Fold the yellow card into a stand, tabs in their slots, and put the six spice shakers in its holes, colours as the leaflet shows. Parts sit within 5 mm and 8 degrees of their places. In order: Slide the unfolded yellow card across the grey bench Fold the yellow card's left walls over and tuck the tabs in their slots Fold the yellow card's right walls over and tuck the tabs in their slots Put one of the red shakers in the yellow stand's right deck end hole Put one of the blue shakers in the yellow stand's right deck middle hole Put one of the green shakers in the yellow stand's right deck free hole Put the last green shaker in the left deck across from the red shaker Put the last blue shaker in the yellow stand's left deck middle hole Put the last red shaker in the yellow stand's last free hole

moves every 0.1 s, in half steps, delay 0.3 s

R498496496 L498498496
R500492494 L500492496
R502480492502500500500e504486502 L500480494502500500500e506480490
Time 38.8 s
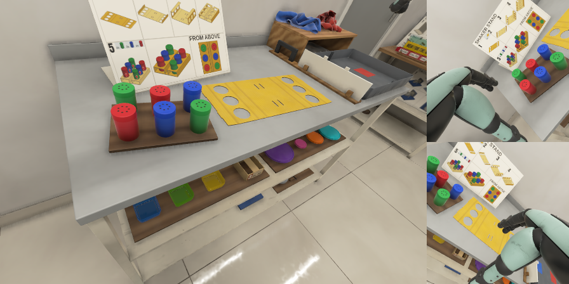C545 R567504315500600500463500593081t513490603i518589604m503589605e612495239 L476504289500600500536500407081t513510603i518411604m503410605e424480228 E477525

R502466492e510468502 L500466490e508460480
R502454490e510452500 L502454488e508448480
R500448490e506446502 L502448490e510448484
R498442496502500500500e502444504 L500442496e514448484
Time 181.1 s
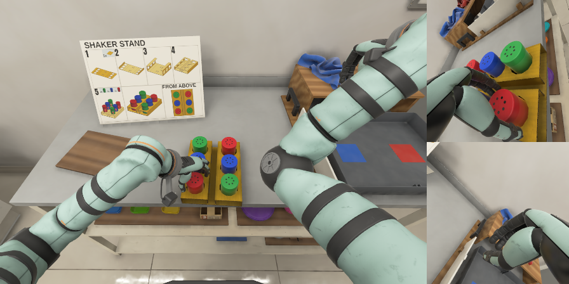C549 R573559344501599513505487599012t513527604i517552606m503552605e534575298 L488616318500600500424500435063t513499605i518423606m503423605e412605273 E500542

L446414548500486500500e472440537
L427440563500480500500e467452517
L423460563500480500500e470468503
L432472553500484500500e478478499
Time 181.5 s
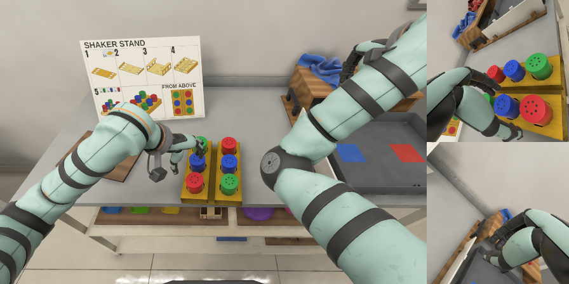C549 R573559344501599513505487599012t513527604i517552606m503552605e534575298 L481598325500600500428500431063t513499605i518423606m503423605e407593283 E500542

L448482540500488502500e486486499
L467490527500490502500
L481494515
L494494504502498500500
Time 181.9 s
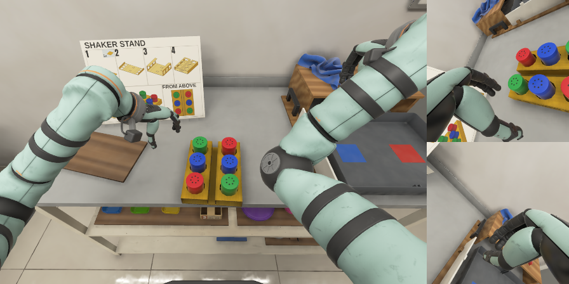C549 R573559344501599513505487599012t513527604i517552606m503552605e534575298 L467592338500600499437499422063t513499605i518423606m503423605e402587284 E500542

L500496498
hold
hold
hold
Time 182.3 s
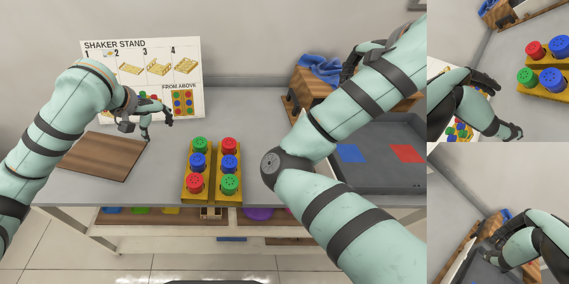C549 R573559344501599513505487599012t513527604i517552606m503552605e534575298 L464591340500600500439500421063t513499605i518423606m503423605e401587284 E500542

hold
hold
hold
hold
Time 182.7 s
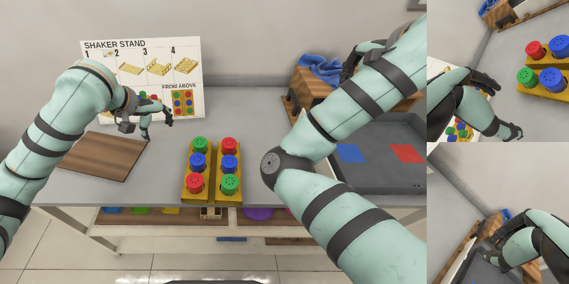C549 R573559344501599513505487599012t513527604i517552606m503552605e534575298 L464592340500600500439500421063t513499605i518423606m503423605e401587284 E500542

hold
hold
hold
hold
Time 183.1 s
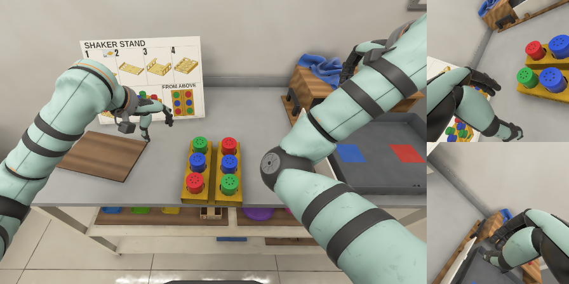C549 R573559344501599513505487599012t513527604i517552606m503552605e534575298 L464592340500600500439500421063t513499605i518423606m503423605e401587284 E500542

done
